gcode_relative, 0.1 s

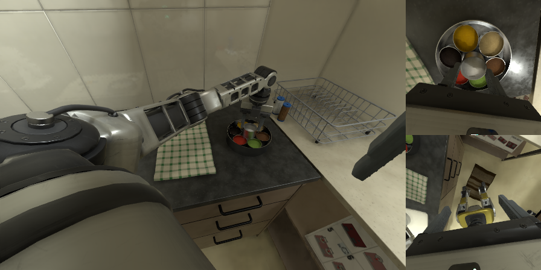R 276 -50 1238, 0 0 -100, 0 -100 0, 110. L 591 277 949, 0 0 -100, 46 -89 0, 58. Base. Head 46 43. Camera 98 59 1364, 51 52 -68, 72 -70 0

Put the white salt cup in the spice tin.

T2 G91 G1 X0.1 Y0.1 Z-2.2 A0.0 B0.0 C0.0 S54.6
